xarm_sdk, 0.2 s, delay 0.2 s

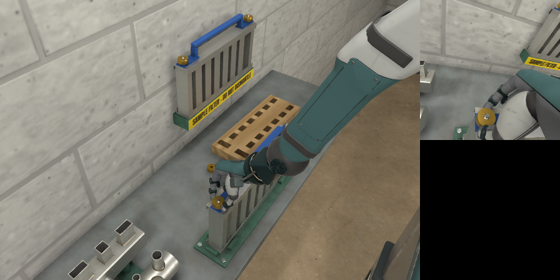R 73 -488 198, 34 -11 -94, -49 -87 -8, 13, tips 8 28 124, 17 66 126, 6 45 62. Base. Camera 500 -213 844, -61 -42 -67, -58 82 0
arm.set_servo_cartesian([72.6, -487.6, 197.6, -175.4, -20.2, -30.7])
arm.set_gripper_position(113)
arm.move_thumb(8.2, 27.7, 123.6)
arm.move_index(17.3, 65.6, 125.6)
arm.move_middle(6.1, 45.2, 62.4)
base.move(0.0, 0.0, 0.0)

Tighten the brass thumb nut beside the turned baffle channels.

arm.set_servo_cartesian([70.2, -487.5, 197.2, -175.1, -20.2, -31.4])
arm.set_gripper_position(273)
arm.move_thumb(14.2, 14.6, 123.6)
arm.move_index(16.5, 78.9, 124.6)
arm.move_middle(6.1, 44.2, 68.4)
base.move(0.1, 0.0, 0.0)
